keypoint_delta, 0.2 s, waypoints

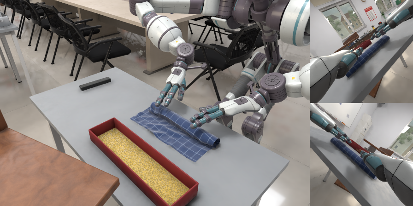R 66 581 871, -17 93 -33, -42 -38 -83, 35, tips 72 128 92, 38 177 120, 6 190 125. L 224 583 692, -36 93 -13, 88 38 30, 35, tips 74 -127 92, 38 -177 120, 6 -190 126. Base. Camera 1363, -1 55 84, 100 2 0

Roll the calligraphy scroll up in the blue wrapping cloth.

R511505510499498497502502504t500500500i501499500m500499501 L510503509497498500505502502t500500500i500500501m500500500 B500500500
